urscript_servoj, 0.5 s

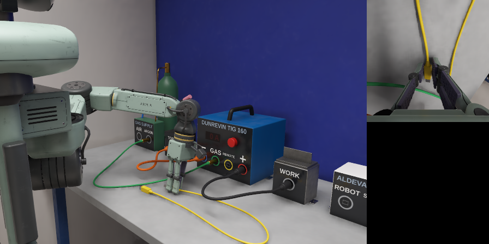R joints -61 106 89 119 -111 -92 -156, 606 17 21, -17 6 -98, -97 -16 16, 19. Torso joints 598. Base. Camera -45 -698 450, 67 71 -22, 72 -69 0
servoj([-1.0647, 1.8415, 1.5470, 2.0715, -1.9360, -1.6043, -2.7231])
rq_move(215)
set_torso([0.598])
set_base([0.000, 0.000, 0.0000])

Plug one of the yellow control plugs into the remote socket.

servoj([-1.0426, 1.9305, 1.5510, 2.1966, -1.8202, -1.5699, -2.8689])
set_base([0.000, 0.000, -0.0001])
